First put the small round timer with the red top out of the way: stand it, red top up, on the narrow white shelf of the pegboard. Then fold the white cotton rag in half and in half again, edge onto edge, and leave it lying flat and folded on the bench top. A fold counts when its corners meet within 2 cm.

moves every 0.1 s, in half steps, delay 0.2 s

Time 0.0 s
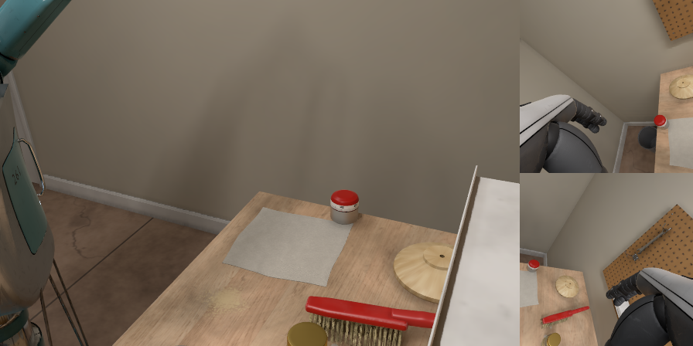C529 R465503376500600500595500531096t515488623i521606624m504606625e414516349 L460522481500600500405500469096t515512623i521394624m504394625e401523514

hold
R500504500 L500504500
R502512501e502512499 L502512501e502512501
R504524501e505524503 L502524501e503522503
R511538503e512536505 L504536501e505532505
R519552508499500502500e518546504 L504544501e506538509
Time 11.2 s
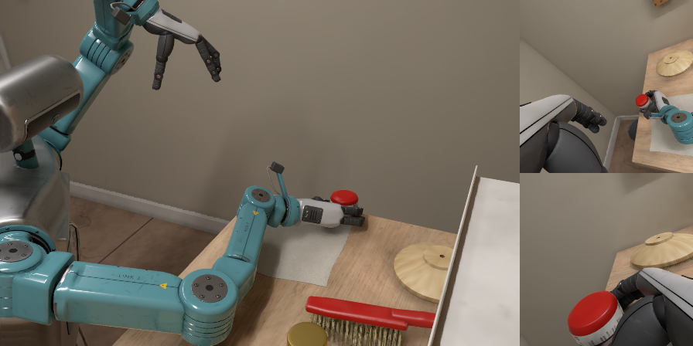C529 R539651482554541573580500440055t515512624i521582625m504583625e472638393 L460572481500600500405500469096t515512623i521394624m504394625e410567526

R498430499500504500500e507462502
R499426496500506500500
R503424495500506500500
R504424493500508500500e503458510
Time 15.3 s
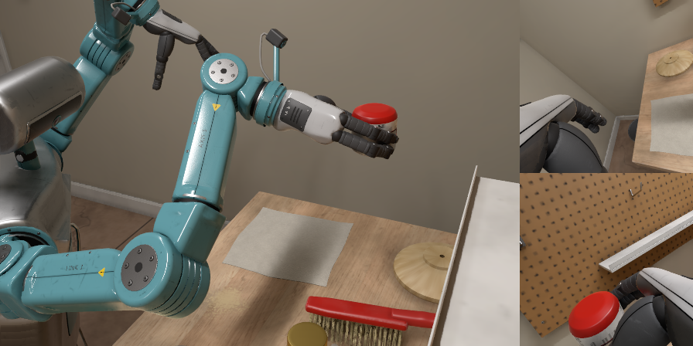C529 R536570405587541528531500405055t514512624i521582625m504583625e464599366 L460572480500600500405500469096t515512623i521394624m504394625e410567526

R484472438500512500500
R481468435500512500500
R482468432498514501500
R484470432498514501500e479486476
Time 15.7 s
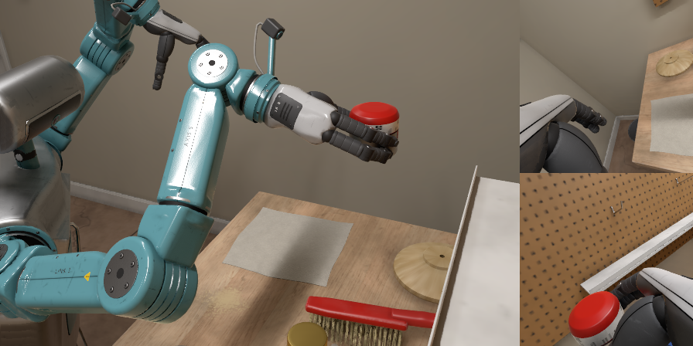C529 R533564391589541520521500402055t514512624i521582625m504583625e461597361 L460573481500600500405500469096t515512623i521394624m504394625e410567526

R486474431500512500500
R486476431502512499500
R488482431500514500500t503519497
R489484433499514498500
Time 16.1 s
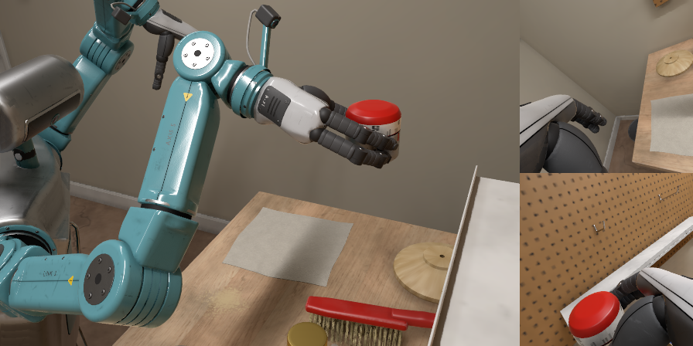C529 R529558376590541511512500401055t514512624i521581625m504583625e457594357 L460572480500600500405500469096t515512623i521394624m504394625e410566526

R491486432499514498500
R492486432500512500500
R499492434500512500500
R504498435500512500500e485502481
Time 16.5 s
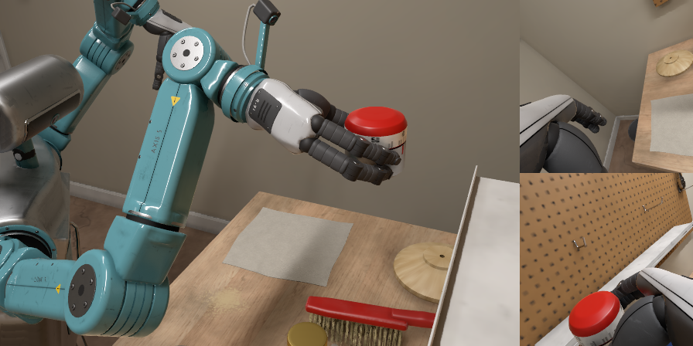C529 R527555361591541502502500400055t515512624i521582625m504583625e454594353 L460572480500600500405500469096t515512623i521394624m504394625e410567526

R507500432500510500500
R508498430500508500500
R511500431500508500500
R513500430499508498500
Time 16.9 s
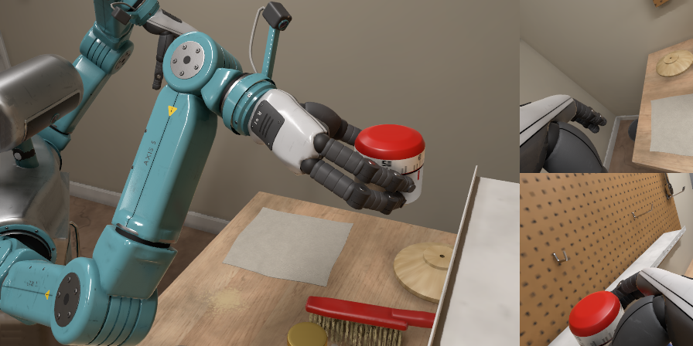C529 R527554346591541495494500400055t515513624i521582625m504583625e451594349 L460572480500600500405500469096t515512623i521394624m504394625e410566526

R511500431499508498500
R509500432498508501500
R508500436498508501500
R509498440499508498500
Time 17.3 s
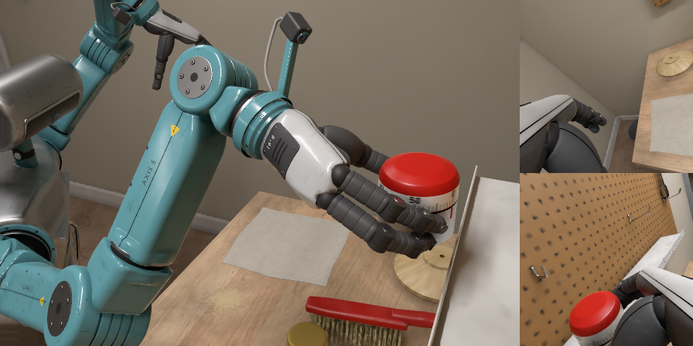C529 R530554331591541490489500401055t515513624i521582625m504583625e450595348 L460572480500600500405500469096t515512623i521394624m504394625e410566526

R509498454
R507500471500504500500
R505500486
hold
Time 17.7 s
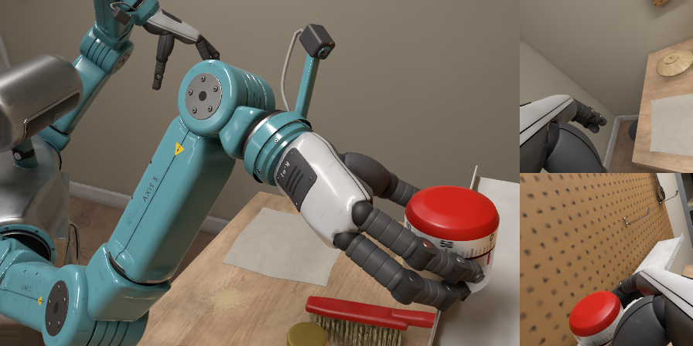C529 R532554318590541486484500401055t516513624i521582625m504583625e450594348 L460572480500600500405500469096t515512623i521394624m504394625e410566526

hold
hold
R505500497
R511500493
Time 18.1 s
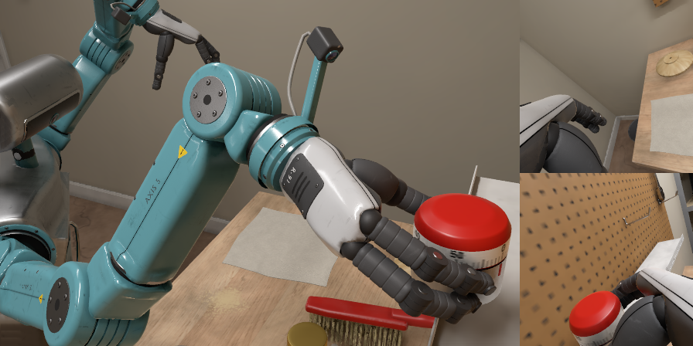C529 R533554316590541485483500401055t516513624i521582625m504583625e450594348 L460572480500600500405500469096t515512623i521394624m504394625e410566526

R518502491
R520504489
R522506488
R520508489
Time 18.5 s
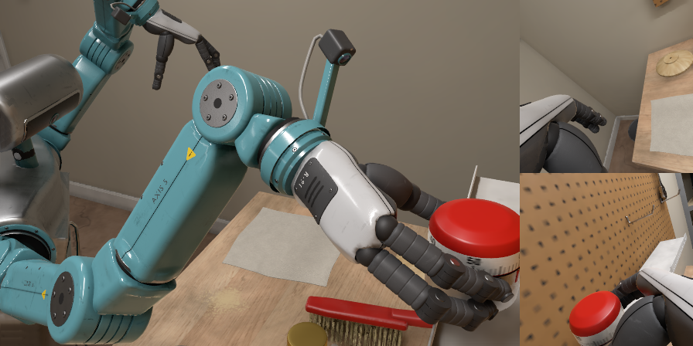C529 R535555315590541485483500401055t516513624i521582625m504583625e451593350 L460572480500600500405500469096t515512623i521394624m504394625e410566526

R516512490
R513516493
R509520494e495510489
R507522496
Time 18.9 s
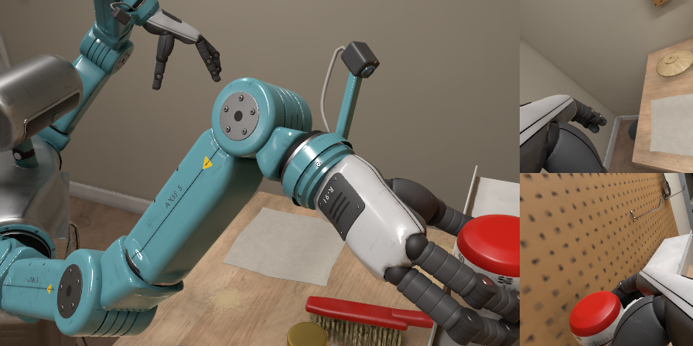C529 R539557312590541484483500401055t516513624i521582625m504583625e452592352 L460572480500600500405500469096t515512623i521394624m504394625e410566526

R503520495
R502516499
hold
R500502500
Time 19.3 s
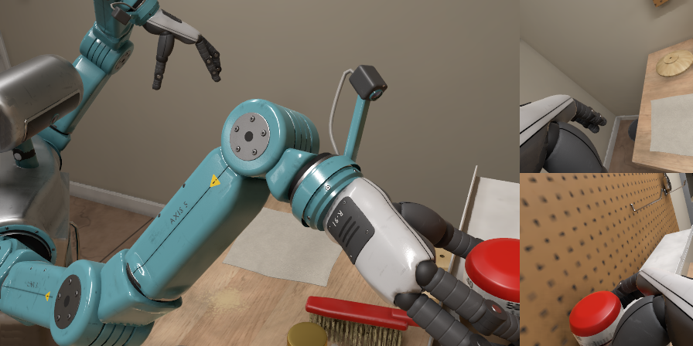C529 R541562311590541484483500401055t516513624i521582625m504583625e452595349 L460572480500600500405500469096t515512623i521394624m504394625e410566526

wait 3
R498500501
R498502501
R500504500
R500506500
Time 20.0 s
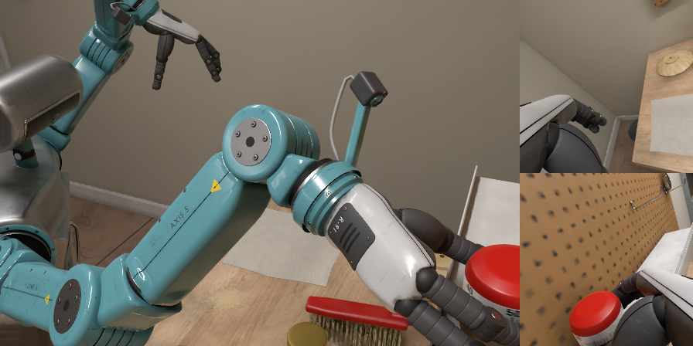C529 R541562311590541484483500401055t516513624i521582625m504583625e451596348 L460572480500600500405500469096t515512623i521394624m504394625e410566526

R500506500
R499504498
R499504498
R498504499t501519498
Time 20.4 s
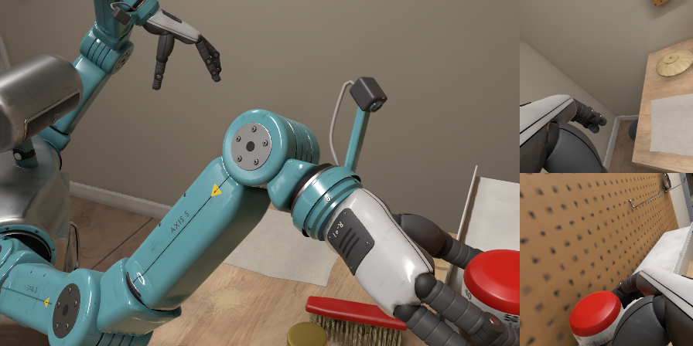C529 R541564311590541484483500401055t516513624i521582625m504583625e451597348 L460572480500600500405500469096t515512623i521394624m504394625e410566526

R498504501
R500504500
R500506500
R500506500
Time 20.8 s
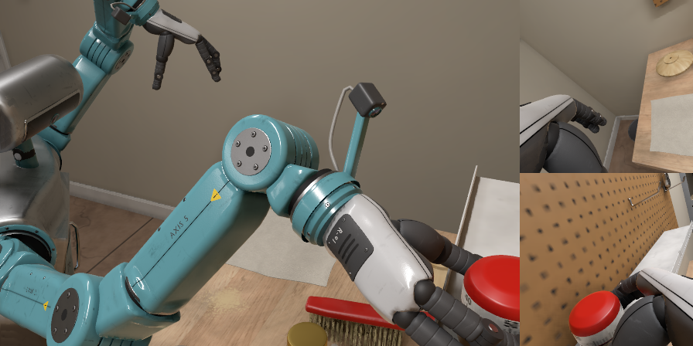C529 R541565311590541484483500401055t515513624i521582625m504583625e451598347 L460572480500600500405500469096t515512623i521394624m504394625e410566526

R500498500
hold
hold
hold
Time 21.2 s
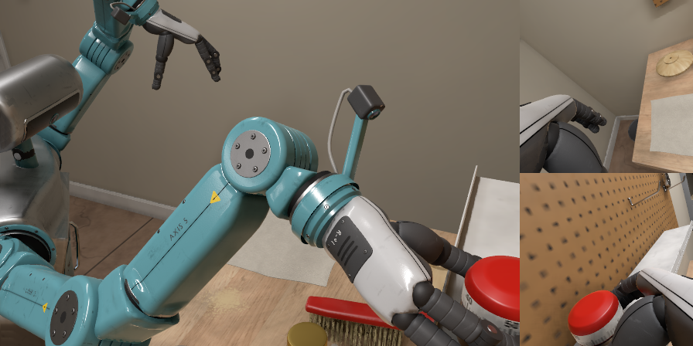C529 R541565311590541485483500401055t516513624i521582625m505583625e451598347 L460572480500600500405500469096t515512623i521394624m504394625e410566526

hold
R500500500
Rt500510499i500493500m500496500
Rt500501500i500499500m500499500
Rt500499500i500501500m500501500
Rt500499500i500502500m500502500
Rt500499500i500502500m500502500
Rt500498500i500502500m500503500
Rt500491500i500507500m500507500
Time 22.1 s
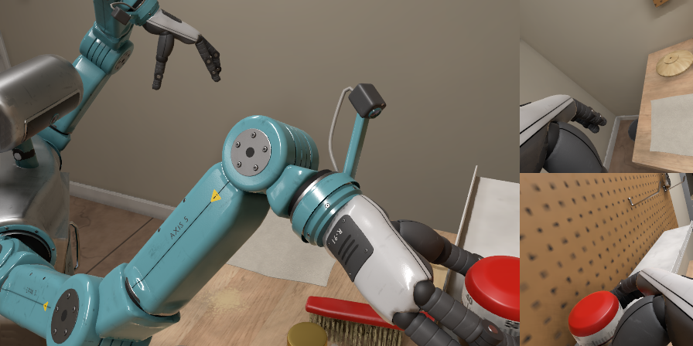C529 R541565311590541484483500401060t515510625i521584626m504586625e451598347 L460572481500600500405500469096t515512623i521394624m504394625e410566526

Rt500487500i500512500m500512500
Ri500511500
Rm500505500
hold
hold
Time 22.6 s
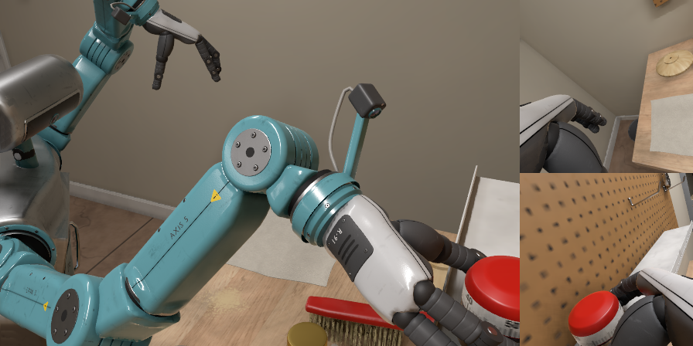C529 R541565311590541484483500401082t515498625i521595626m504596625e451598347 L460572480500600500405500469096t515512623i521394624m504394625e410566526

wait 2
R487492499
R472484497
R458476499
R449474503
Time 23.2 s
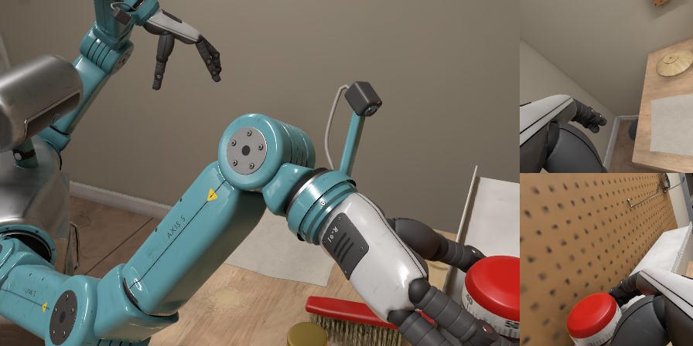C529 R539564311590541484483500401086t515496624i521597626m504597625e450598346 L460573480500600500405500469096t515512623i521394624m504394625e410566526

R452472513
R458474521
R467478533
R476482541
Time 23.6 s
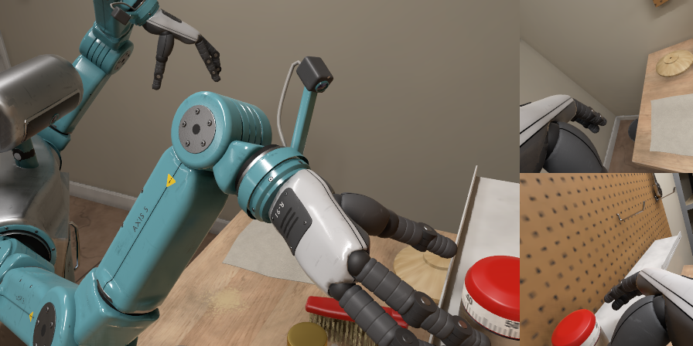C529 R529558312590541484483500401086t515497624i521597626m504597625e447598343 L460572480500600500405500469096t515512623i521394624m504394625e410566526

R481484555
R480484565
R478488568e502490508
R477494564
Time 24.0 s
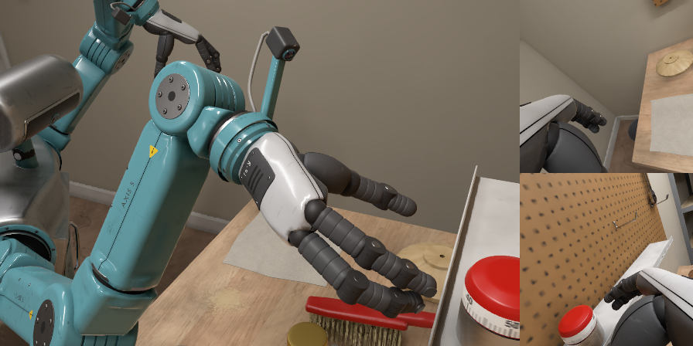C529 R524554322590541484483500401086t515497624i521597626m504597625e447597344 L460572480500600500405500469096t515512623i521394624m504394625e410566526

R481496553
R486498543
R492500523
R496500507
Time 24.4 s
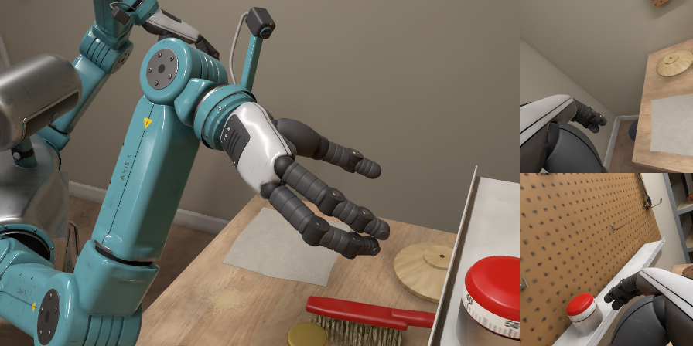C529 R519553335590541484483500401086t515497624i521597626m504597625e448595345 L460572480500600500405500469096t515512623i521394624m504394625e410566526

hold
hold
R500502508498496501500t500502500i500498500m500497500 L504504501500504500500t500498501i500502501m500503500
R499504519494490502500t500508500i500493500m500492500 L507506502500506500500t500492501i500508501m500508500e496502509
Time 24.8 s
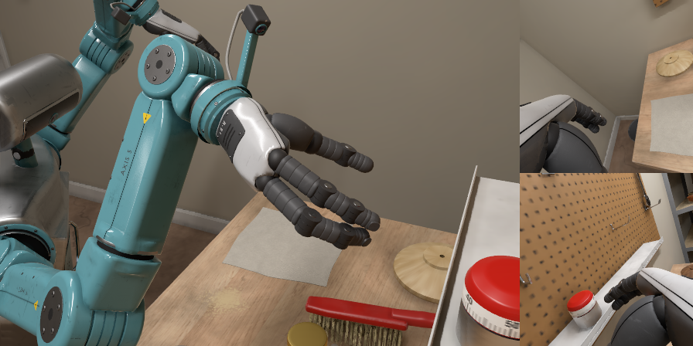C529 R518553337590541484483500401086t515496624i521597626m504597625e449595346 L460572480500600500405500469096t515512623i521394624m504394625e410566526

R499508529490486503500t500512500i500489500m500488500 L512510505500510500500t500489501i500511501m500512500
R501510537488482503500t500511500i500490500m500488500 L515514509500514500500t500488500i500513500m500512500e497504519
R501514543486478504500t500511500i500490500m500488500 L519518508500518500500t500488500i500511500m500512500e496504524
R498516548486476504500t499510500i500490500m500488500 L519520509500518500500t500488500i500511500m500512500e494506526
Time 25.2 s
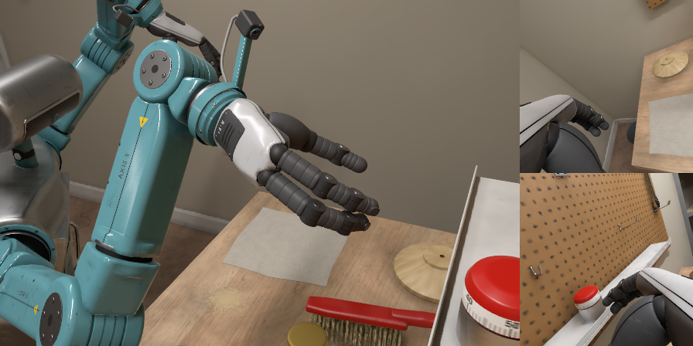C529 R518554342590542489491495401067t516506625i521589626m504588625e449597345 L462574481500600500403500474084t515503624i521405626m504404625e410567528

R499518550485476506500t499510500i500489500m500488500 L519522508500518500500t500486500i500512500m500512500
R501518551485476506500t500509500i500489500m500495500 L519522509500518500500t500487500i500511500m500512500
R503518551485474504500t500503500i500494500m500496500e493508489 L519522508500520500500t500489500i500512500m500512500
R503520551485474504500t500503500i500496500 L519520508500520500500t500492500i500505500m500505500
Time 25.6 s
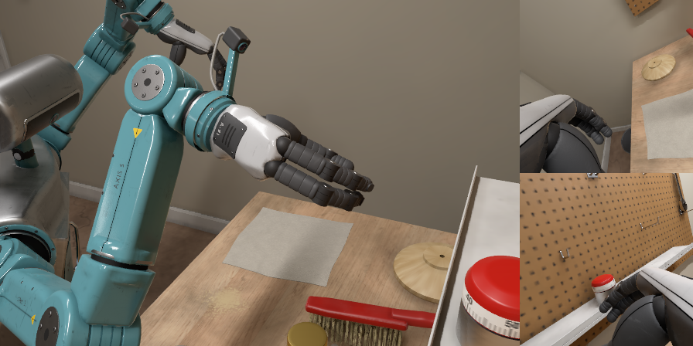C529 R518558352590544500508484402042t515518625i521576626m504573625e448600343 L466579483500600500401500487053t515487624i521419626m504419625e410568533

R501520549487476505500i500497499 L518520506499520498500t500498500i500505500m500505500
R501522551487476505500t501508498i500494498m500496499 L520522507498518501500t500498500
R501520551485474504500t500502500i500499500m500499500 L519522508498518501500i500503500m500502500
R501522549485474504500i500502501 L516522506500520500500t500490498i500508498m500504499
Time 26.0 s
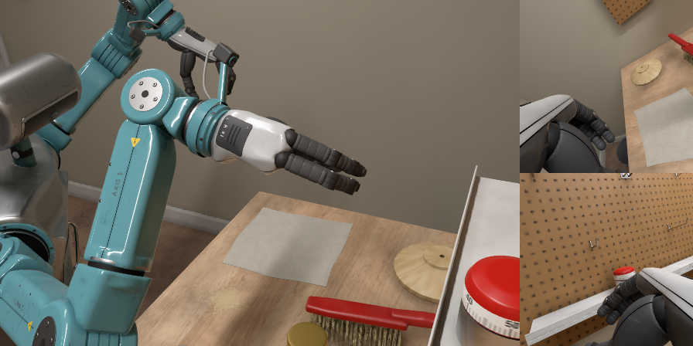C529 R519562364587548511526474407033t515521625i521569625m504571625e447602341 L470583484501600500400501502036t515479624i521428626m504428625e412573537

R501522549485476506500 L516522506500520500500t500498500i500502500m500501500
R503522553485476506500m500501500 L518524506500518500500i500498500
R503522551485474504500 L516522506500518500500
R504522548485474504500e495504495 L514520505500520500500
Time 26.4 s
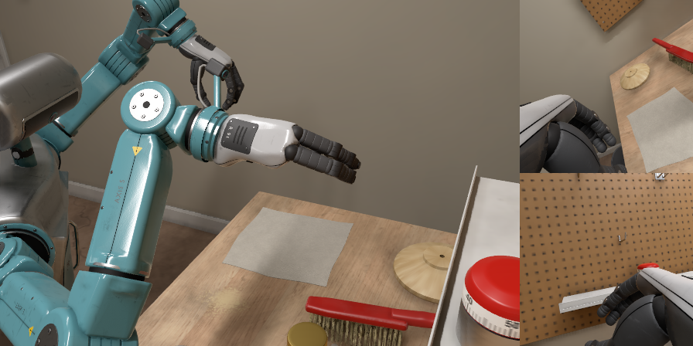C529 R519567375583553521543465417032t515523625i521570626m504570625e447604340 L474588486500600500401500516027t515474624i521433625m504430625e414578540

R504522548486476504500 L514522505500520500500t500501500
R504522548487476505500 L517524508500518500500
R502522547485474506500 L516522506500518500500
R503522545485474504500 L516520504500518500500
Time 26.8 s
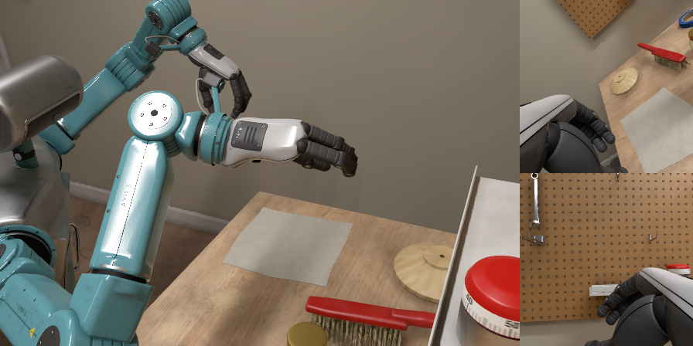C529 R520572386576558529558458430032t515523625i521570626m504570625e447605340 L477593487500600500405500530032t515476624i521429625m504430625e416583543

R508524546485476504500 L516522504500520500500
R510524547485476504500 L514524507500520500500
R508524546485474504500 L512524505500518500500
R507526542485474504500 L511524503500518500500
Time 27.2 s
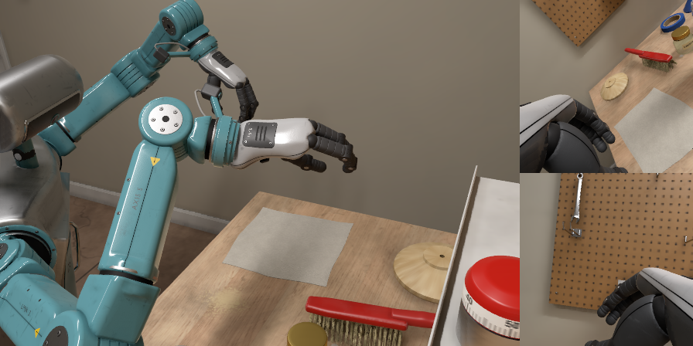C529 R520577396568564535571453447032t515523625i521570626m504570625e448606341 L480597488500600500410500543032t515477624i521429625m504430625e419588544

R507528542487476505500 L514524505500520500500
R507528544487476505500 L514524507500520500500
R508526546485476504500 L514522505500518500500
R507526544485476504500e509496510 L513522503500518500500
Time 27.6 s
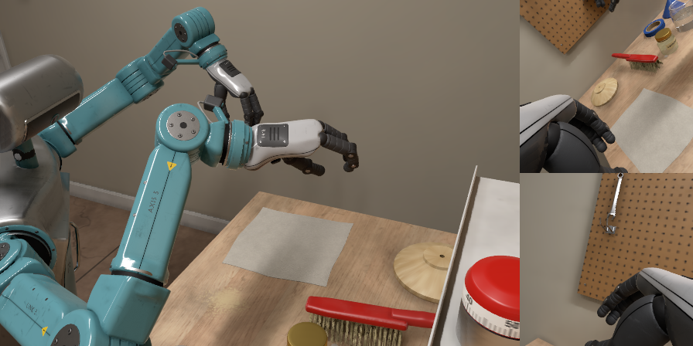C529 R522583406559570540581451466032t515523625i521570626m504570625e449607342 L483602489500600500417500556032t515477624i521429625m504430625e420592546

R508526546485476504500 L511524503500520500500
R506526548485476506500 L511524503500520500500
R509528549485476506500 L511526503500518500500
R511526549485476506500 L511524503500518500500
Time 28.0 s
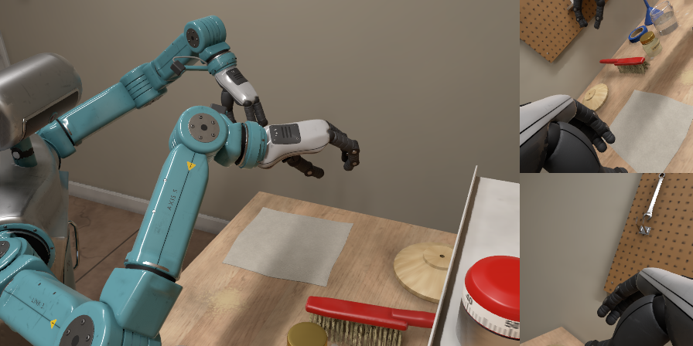C529 R523589415550577541586451487032t515523625i521570626m504570625e451607344 L485607490500600500426500567032t515477624i521429625m504430625e422596546

R509524549485476504500 L507524502500518500500
R509526551485476504500 L507526502500520500500
R511528551485476506500 L509526504500520500500
R511528551485476506500 L509524504500518500500
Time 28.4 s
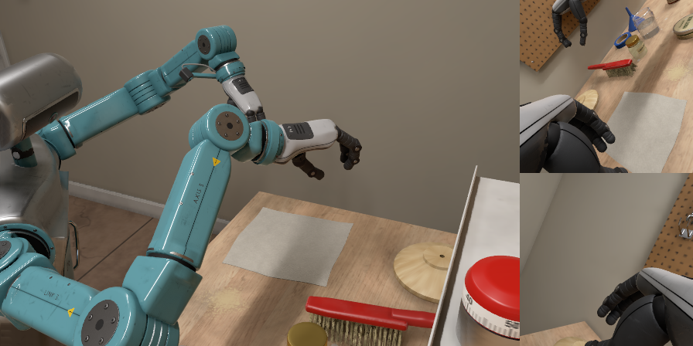C529 R524595426539583539589455508032t515523625i521570626m504570625e456607350 L487612490500600500435500576032t515477624i521429625m504430625e424600545

R511530551485476504500e519494532 L507524502500518500500
R513534550485476504500 L506524500500520500500
R513532550485476506500 L506524500500520500500
R513532548485476506500 L506524500500518500500
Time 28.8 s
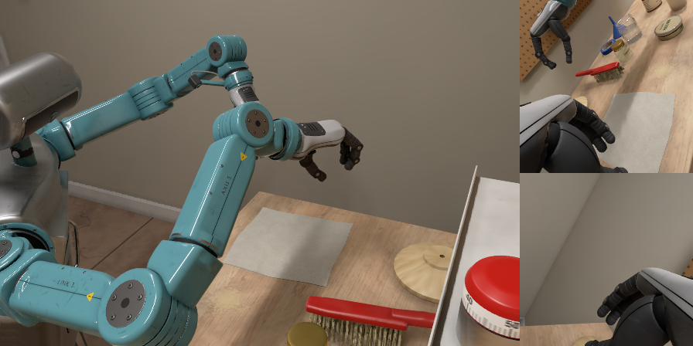C529 R527601437529589535587460529032t515523625i521570626m504570625e461606357 L489618491500600500447500585032t515477624i521429625m504430625e425604544

R512532546485476504500 L508522500500518500500
R509534543485476504500 L507522496500520500500
R511538543485476506500 L507522496500520500500
R513540542485476506500 L510522497500518500500
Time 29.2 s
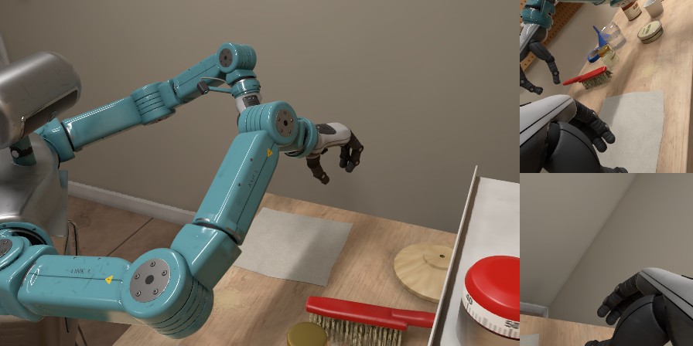C529 R529608447519594529582468548032t515523625i521570626m504570625e465606366 L491623491500600500460500592032t515477624i521429625m504430625e427607542

R513538540485476504500 L509522496500518500500
R512536538485476504500 L507524496500518500500
R510538539485476506500 L507524494500520500500
R510542539485476506500 L507526496500520500500
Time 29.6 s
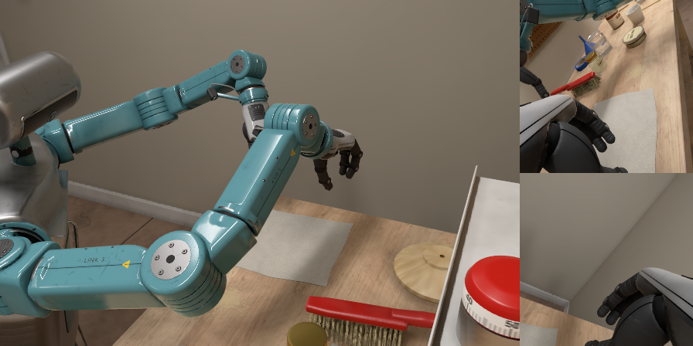C529 R531617455511597520572478566032t515523625i521570626m504570625e469607376 L493627490500600500473500596032t515477624i521429625m504430625e429609538

R511544534485476504500 L505528495502518499500
R511544532485478504500 L503530495502518499500
R510546530485478504500 L503534497500520500500e509508485
R510548529485476504500e501500568 L505534497500518500500
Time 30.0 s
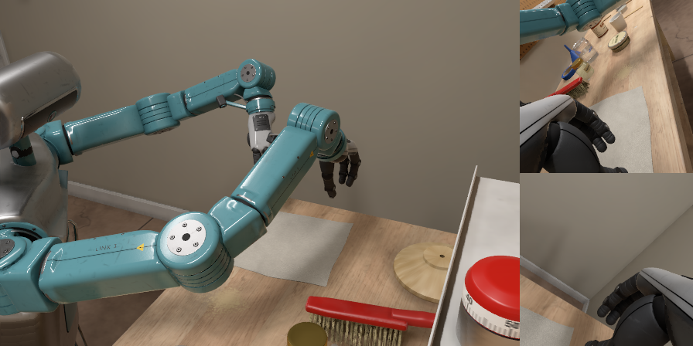C529 R533626462504599510560489579032t515523625i521570626m504570625e472608389 L494633489500600500487500599032t515477624i521429625m504430625e431610533

R509554525488478503500 L507536496500516500500
R505554519492482502500 L505534495500514500500
R504562514496486501500 L503540495500512500500
R505562513498490501500 L506542498500508500500
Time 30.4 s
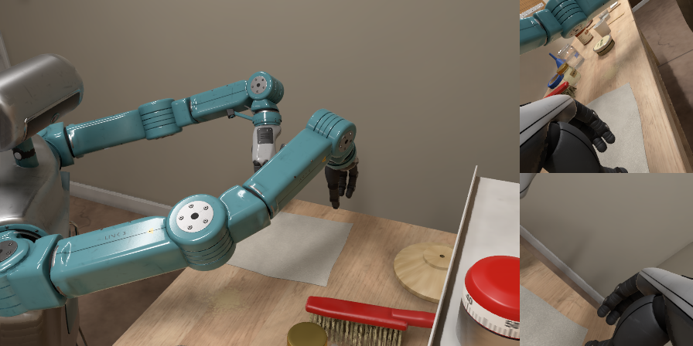C529 R535637468500600501546499589032t515523625i521570626m504570625e472609402 L495641488500600500500500600032t515477624i521429625m504430625e433612529

R504550509500492500500 L504534499500506500500
R502534506 L502524499502504499500
R501518502499498498500 L502512501
L502504499500502500500
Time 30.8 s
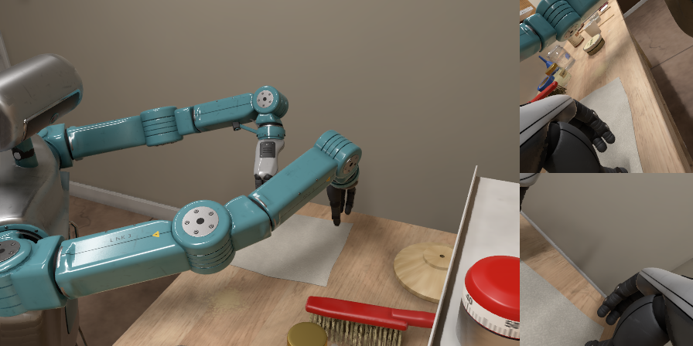C529 R536648470499600500540500592032t515523625i521570626m504570625e472614407 L496648488500600500506500600032t515477624i521429625m504430625e434616526

R500500500 L500500500
hold
hold
Re501490498
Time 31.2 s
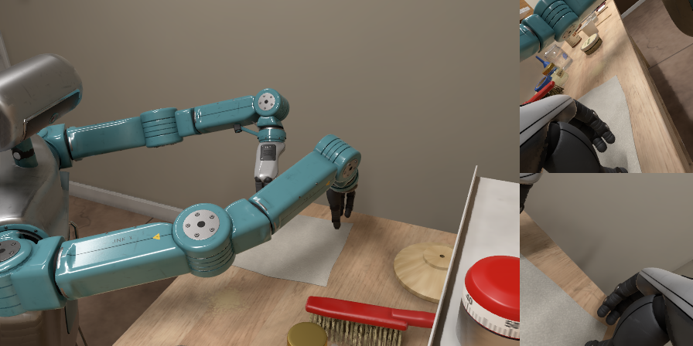C529 R536650470500600500539500592032t515523625i521570626m504570625e472616407 L496650488500600500507500600032t515477624i521429625m504430625e434616525

Re499482496
Re499480496
Re499480496
Re499480498
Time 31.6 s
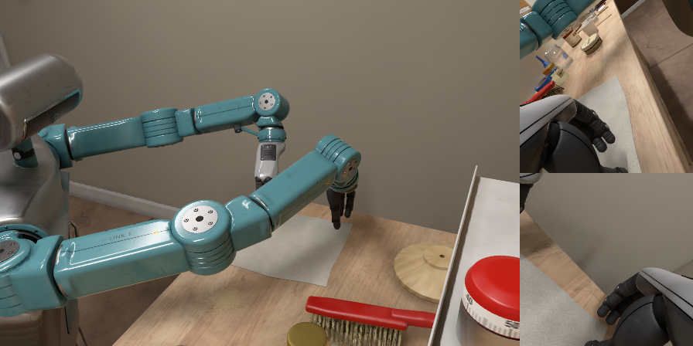C529 R536650470500600499539501592032t515523625i521570626m504570625e472614406 L496649488500600500507500600032t515477624i521429625m504430625e434616525

Re498480501
hold
hold
hold
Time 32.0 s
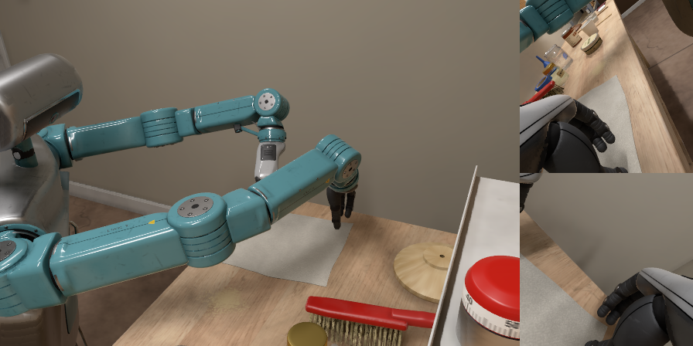C529 R536650470500600499539501592032t515523625i521570626m504570625e472610406 L496649488500600500507500600032t515477624i521429625m504430625e434616525

hold
R500500500
hold
R500504500 L499502498
R499506498 L501506498
R500510494 L501510496
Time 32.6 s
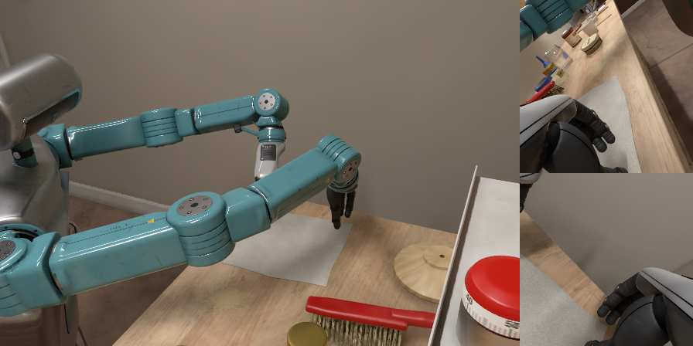C529 R536650470500600500539500592032t515523625i521570626m504570625e472609406 L496650488500600500507500600032t515477624i521429625m504430625e434616525

R500512494 L501510496
R501510496 L499510496
R499510498 L499510496
R499512498e502498493 L499510498
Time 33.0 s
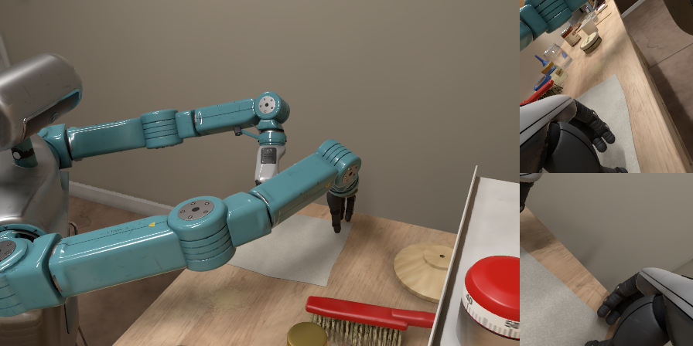C529 R536652469500600500539500592032t515523625i521570626m504570625e472610404 L496651487500600500507500600032t515477624i521429625m504430625e434617525

hold
R501502498
L500498500
hold
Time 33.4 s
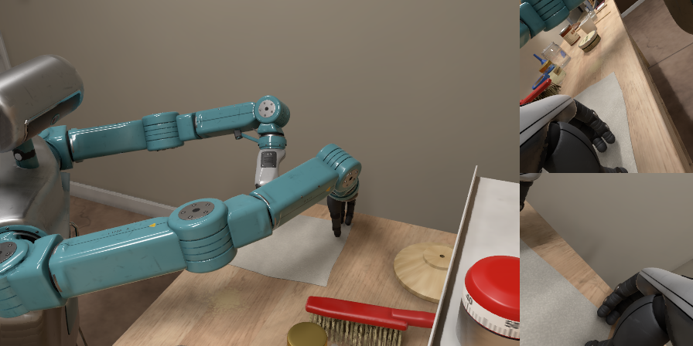C529 R536654469500600499539500592032t515523625i521570626m504570625e472610403 L496653487500600500507500600032t515477624i521429625m504430625e434619525

hold
R501504502 L500504500
R498504501 L500506500
R498506501 L500506500
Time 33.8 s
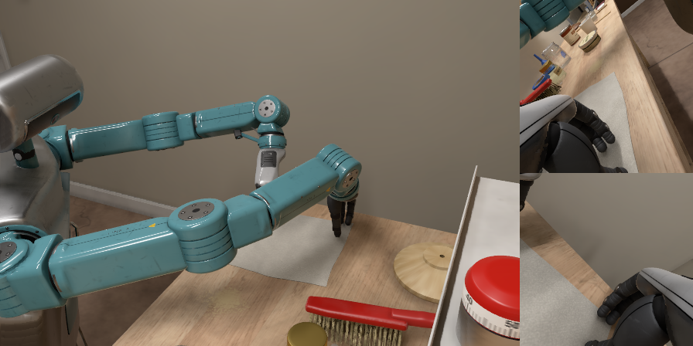C529 R536654469500600500539500592032t515523625i521570626m504570625e472610403 L496653487500600500507500600032t515477624i521429625m504430625e434619525

R500508500 L500506500
R500510500 L500508500
L501508502
L502508501
